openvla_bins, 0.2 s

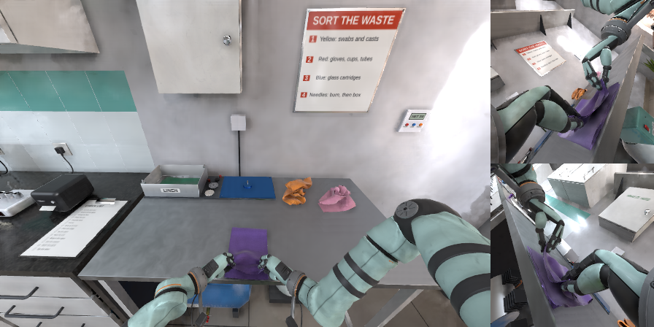R 56 344 547, -42 45 79, -53 -83 20, 0, tips 13 32 106, 20 41 105, 7 40 107. L -44 340 550, 45 45 77, -55 82 -16, 0, tips 12 -32 105, 16 -42 105, 3 -40 106. Base. Head 1 27. Camera 600, 0 -87 -50

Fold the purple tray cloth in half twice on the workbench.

128 135 124 136 120 132 0 128 128 128 128 128 128 128 128 128 127 136 124 135 137 126 0 128 128 128 128 128 128 128 128 128 128 128 128 128 128
